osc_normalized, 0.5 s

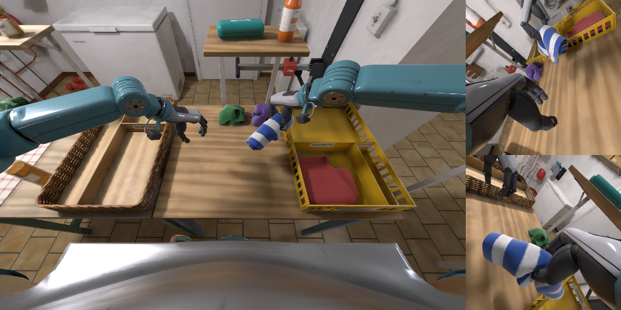R 510 -143 195, 3 3 -100, 80 60 4, 13, tips 13 22 125, 22 50 125, 4 51 126. L 474 133 162, 0 0 -100, -57 82 0, 40, tips 15 -19 124, 21 -75 125, 4 -74 126. Base. Head 0 57. Camera 127 0 581, 54 0 -84, 0 -100 0

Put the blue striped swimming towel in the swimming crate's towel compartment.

[0.233, -0.277, 0.002, 0.011, -0.047, -0.458, 1.00, 0.000, 0.000, 0.000, 0.000, 0.000, 0.000, 0.000, 0.000, 0.000, 0.000, 0.000, 0.000, 0.000, 0.000, 0.000, 0.16, 0.000, 0.000, 0.000, 0.000, 0.000, 0.000, 0.000, 0.000, 0.000, 0.000, 0.000, 0.000, 0.000, 0.000]
